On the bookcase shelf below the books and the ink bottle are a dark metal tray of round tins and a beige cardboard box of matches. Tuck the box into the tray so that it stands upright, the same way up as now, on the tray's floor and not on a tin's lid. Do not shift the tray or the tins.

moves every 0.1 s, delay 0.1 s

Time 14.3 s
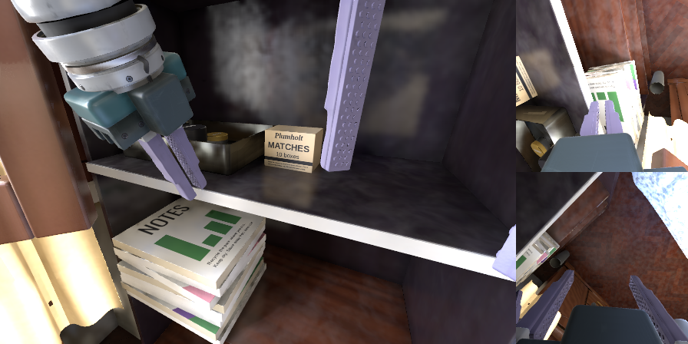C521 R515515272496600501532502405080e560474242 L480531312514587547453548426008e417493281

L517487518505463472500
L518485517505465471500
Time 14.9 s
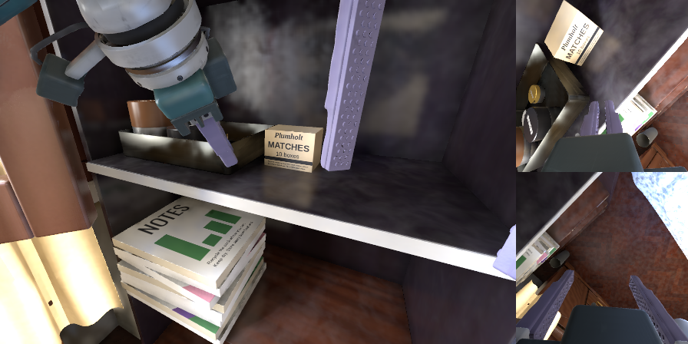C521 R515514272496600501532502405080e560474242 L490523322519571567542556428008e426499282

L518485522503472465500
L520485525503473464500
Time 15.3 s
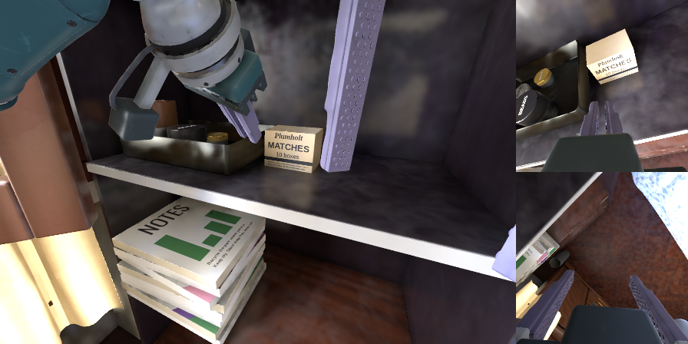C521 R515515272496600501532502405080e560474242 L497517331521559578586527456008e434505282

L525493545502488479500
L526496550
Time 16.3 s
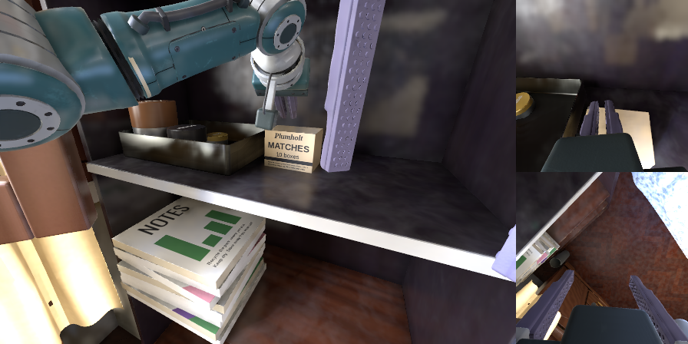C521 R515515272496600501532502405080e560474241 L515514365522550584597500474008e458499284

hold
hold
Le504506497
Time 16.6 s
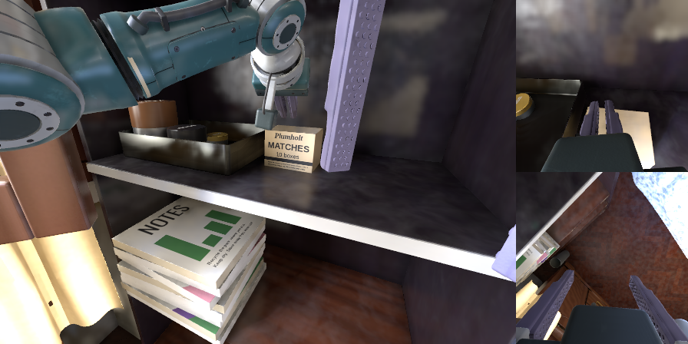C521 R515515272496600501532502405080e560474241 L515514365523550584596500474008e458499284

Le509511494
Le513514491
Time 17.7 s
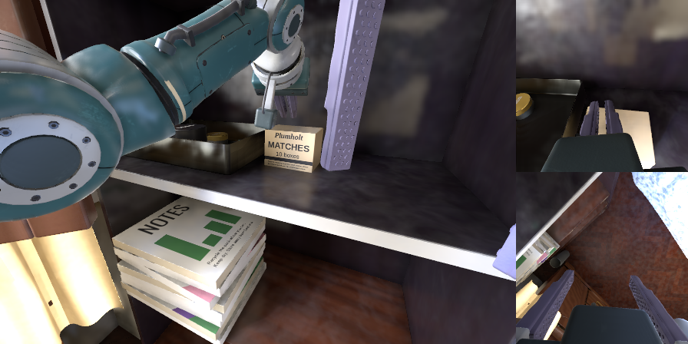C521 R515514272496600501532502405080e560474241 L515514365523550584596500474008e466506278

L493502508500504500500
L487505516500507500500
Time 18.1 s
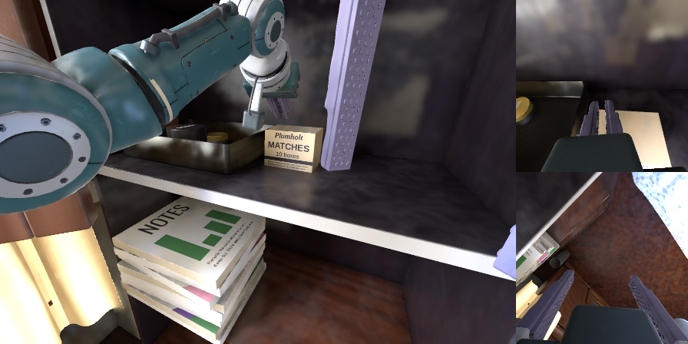C521 R515514272495600501532502405080e560474242 L512515369527550582595500468008e464506279

L502517527
L505516522
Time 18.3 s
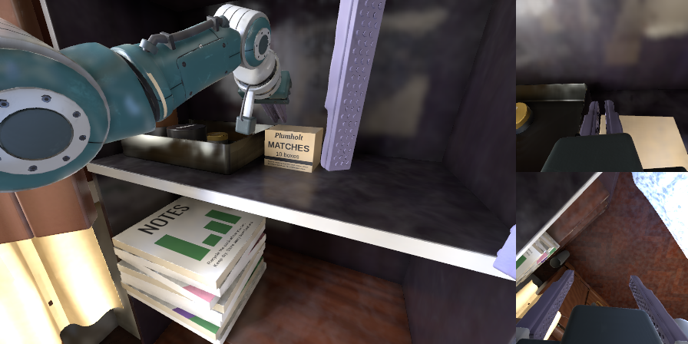C521 R515514272496600501532502405080e560474241 L512518374530550581594500465008e463504281

L501510507
L493504492
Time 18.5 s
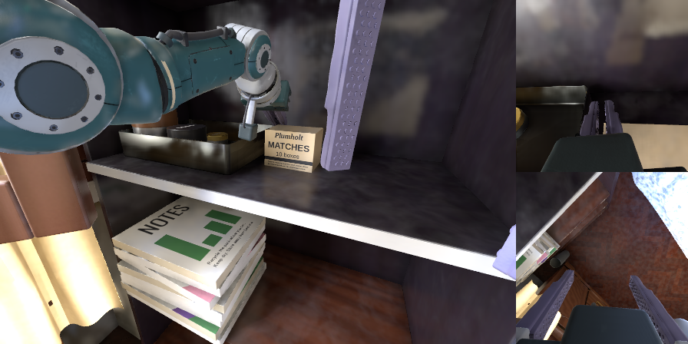C521 R515514272496600501532502405080e560474241 L513521378530550581594500465008e466499282

L487501482
L486501479
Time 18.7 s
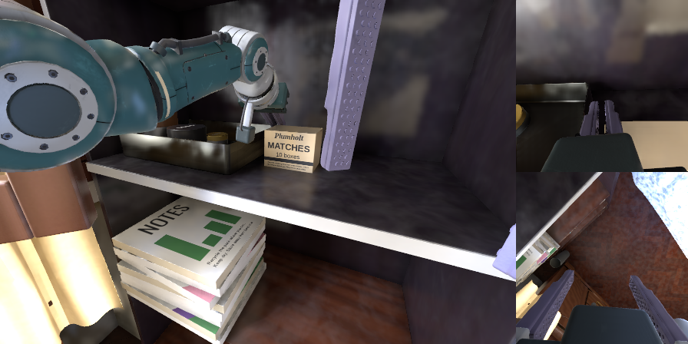C521 R515514272496600501532502405080e560474241 L511521376530550581594500465008e464501282

L486501479
L487501478
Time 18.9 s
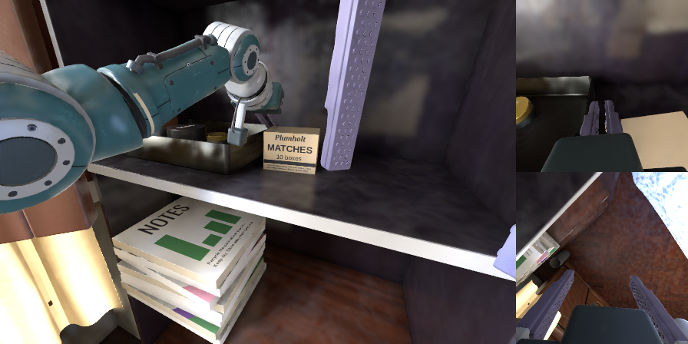C521 R515514272496600501532502405080e560474241 L508521372530550581594500465008e460507280

L488501478
L490501478
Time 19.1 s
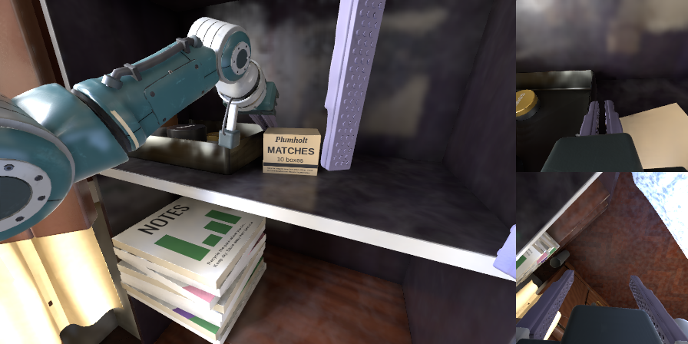C521 R515514272495600501532502405080e560474241 L505521368530550581594500465008e457512278

L491501477
L492501477
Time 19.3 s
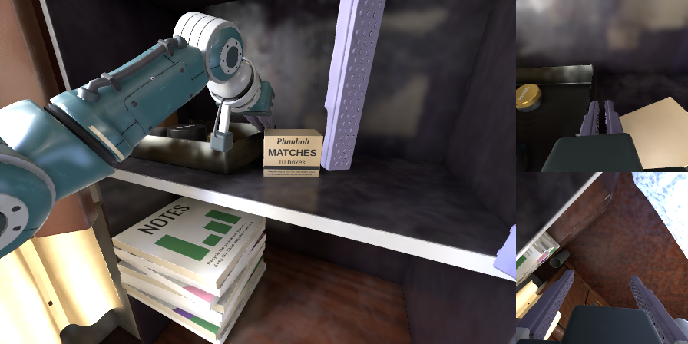C521 R515514272495600501532502405080e560474241 L504521363530550581594500465008e454515276

L494501477
L495502476
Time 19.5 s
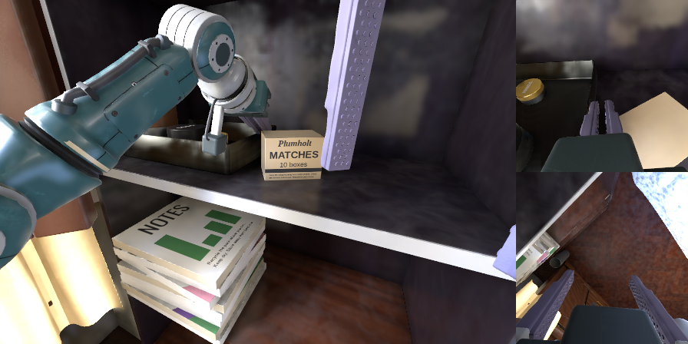C521 R515514272495600501532502405080e560474241 L502521359530550581594500465008e452518274

L496502476
L497502475
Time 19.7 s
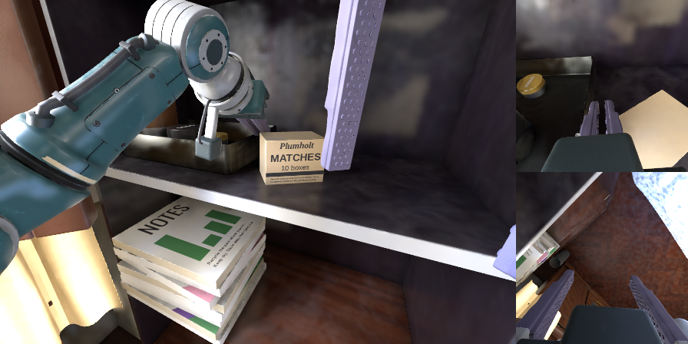C521 R515514272495600501532502405080e560474241 L501521354530550581594500465008e450520272

L499502476
L501501476
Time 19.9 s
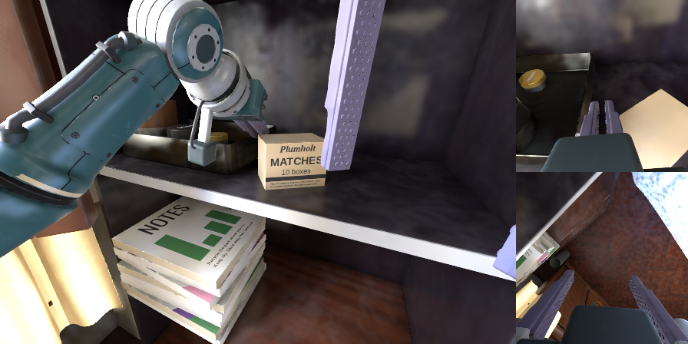C521 R515514272495600501532502405080e560474241 L500521349530549581594500465008e449523270

L502501475
L504501475
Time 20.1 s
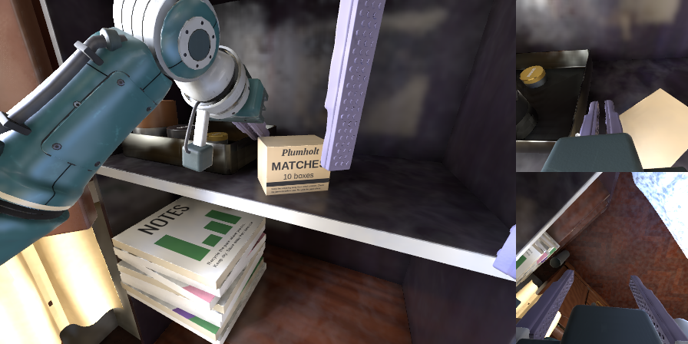C521 R515514272496600501532502405080e560474241 L501521345530550581594500465008e448524268

L505502475
L507502477
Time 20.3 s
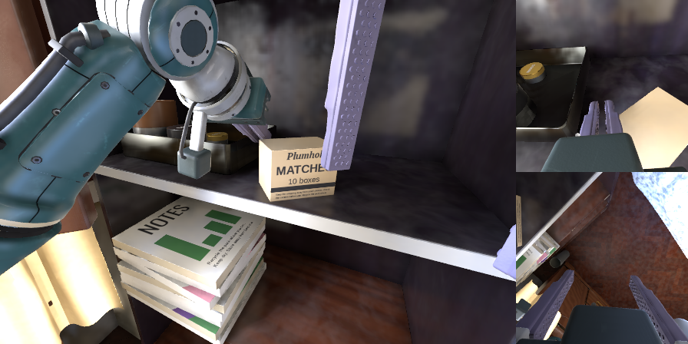C521 R515514272496600501532502405080e560474241 L501521340530550581594500465008e448526266

L508502477
L508500479499500500540
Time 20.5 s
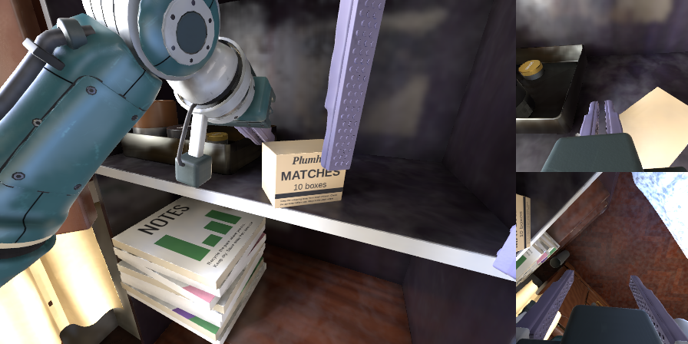C521 R515514272496600501532502405080e560474241 L502521335530550581594500465008e448528264

L504491488499500500540
L501481497500501500540
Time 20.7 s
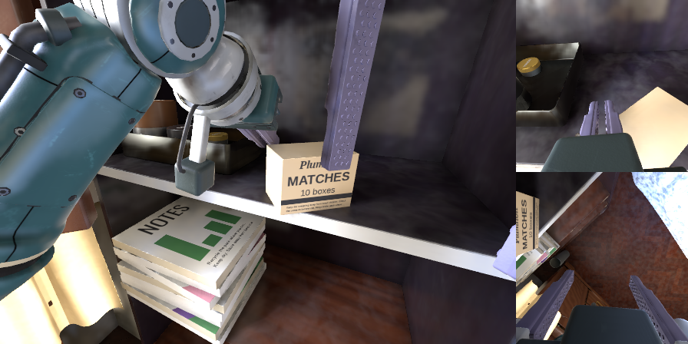C521 R515515272496600501532502405080e560474241 L504521331530550581594500465008e449529262

L500478499499504501540
L502485495497509502540
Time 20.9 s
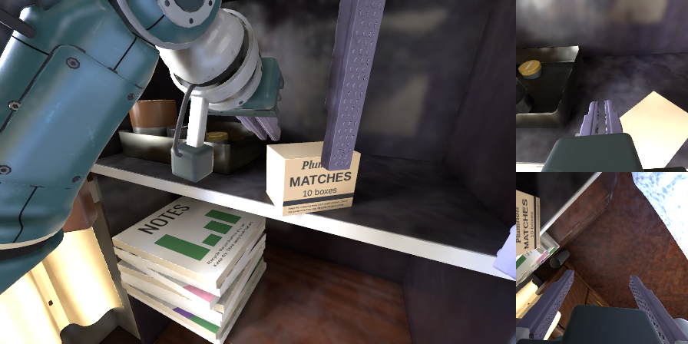C521 R515514272496600501532502405080e560474242 L504517331531550581593500464013e451527264

L504492490496514503540
L505497488495517504540
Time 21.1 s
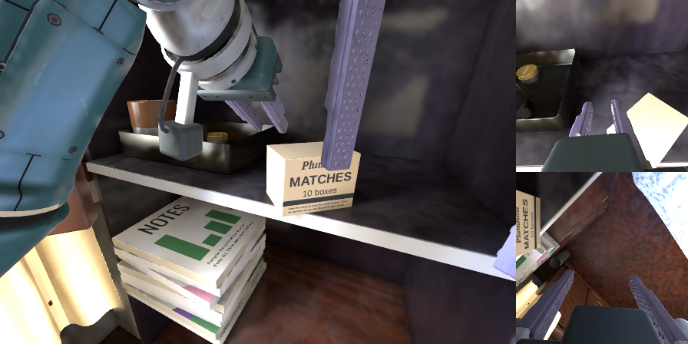C521 R515514272496600501532502405080e560474241 L504514330535552577591500458031e451526266

L506500486495518504540
L506500485495518504532
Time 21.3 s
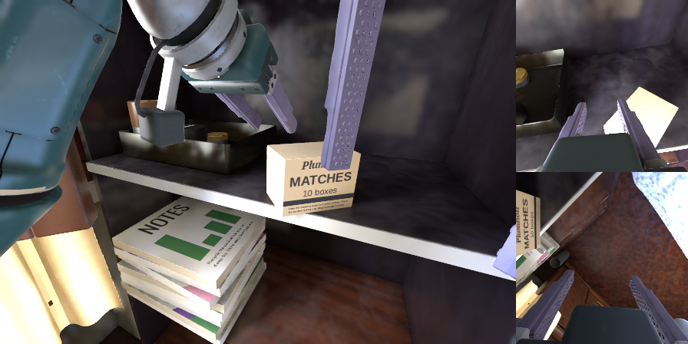C521 R515514272496600501532502405080e560474241 L505514327543556571585501448049e450525268

L506500484494518504500
L506500485494518505500
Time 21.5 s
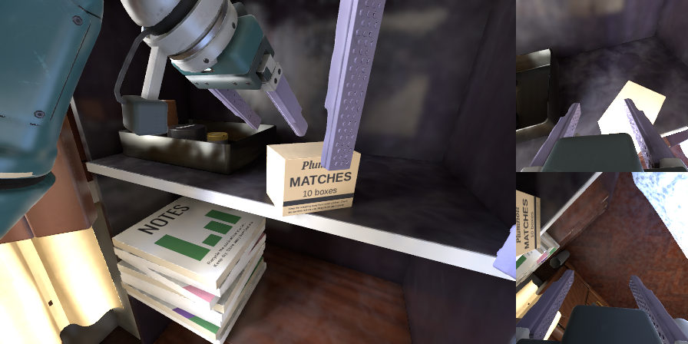C521 R515514272496600501532502405080e560474241 L506514324549559564578502438067e449524269

L506500486495517504500
L505501486495516504500
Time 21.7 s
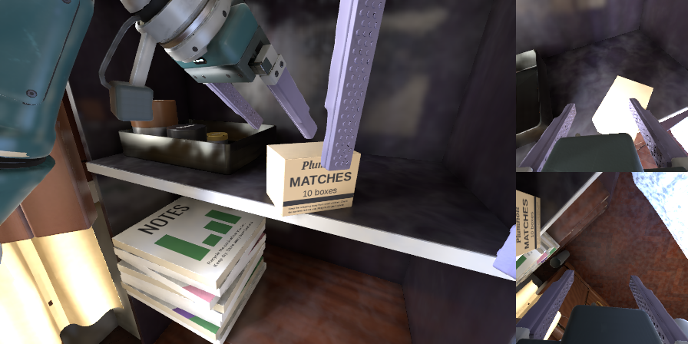C521 R515514272496600501532502405080e560474241 L508514321554564555570502429076e448522271

L504501489496513503500
L503500492497509502504e494493507
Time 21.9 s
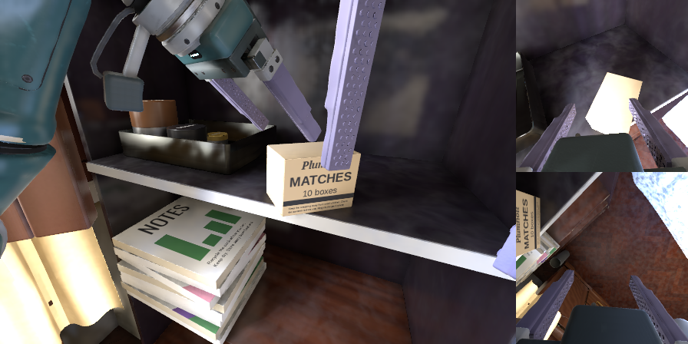C521 R515514272496600501532502405080e560474242 L509514318558566547562501422076e448521272

L501500496498505501500
hold
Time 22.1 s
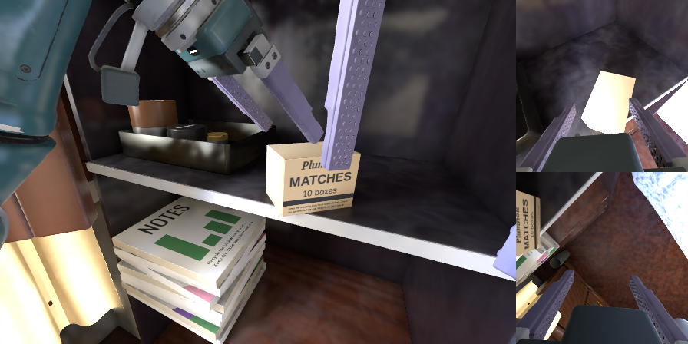C521 R515514272496600501532502405080e560474241 L509514317560568543558500418076e447519273

hold
hold
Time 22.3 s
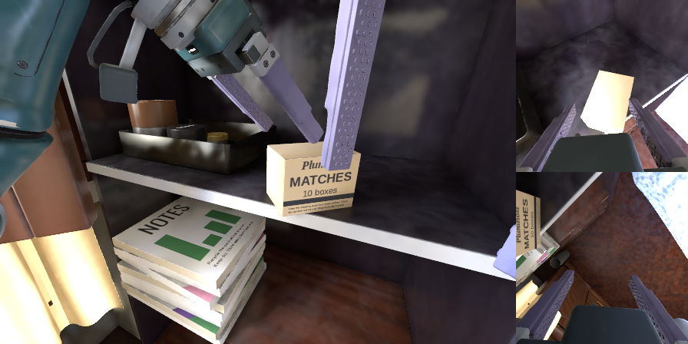C521 R515514272496600501532502405080e560474241 L509514317560568542557500418078e446519274

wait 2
L501501500500504500500
L501501499500508500500
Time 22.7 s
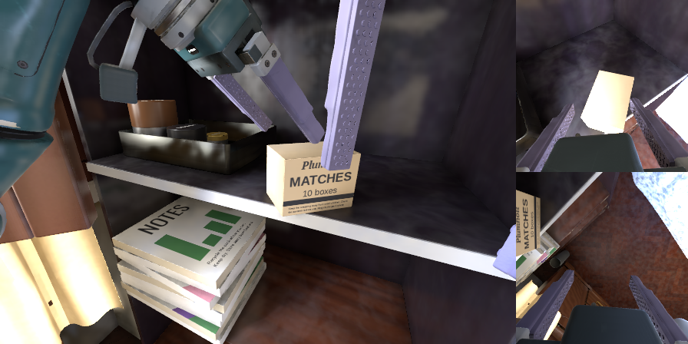C521 R515514272496600501532502405080e560474241 L509514317560568542557500418080e446519274

L501501499500513500500
L501501499500516500500
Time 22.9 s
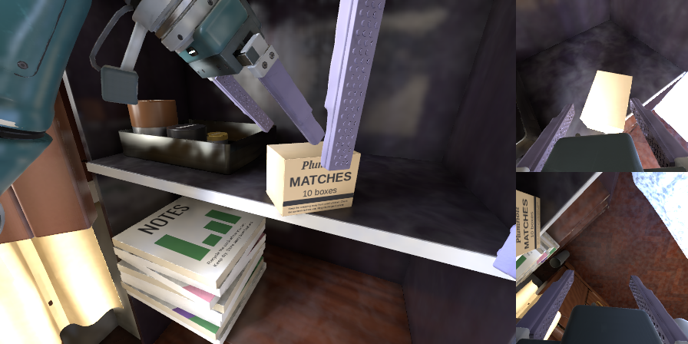C521 R515514272496600501532502405080e560474242 L509515317562568539553500415080e445518274

L502502499500518500500
L502503499500517500500
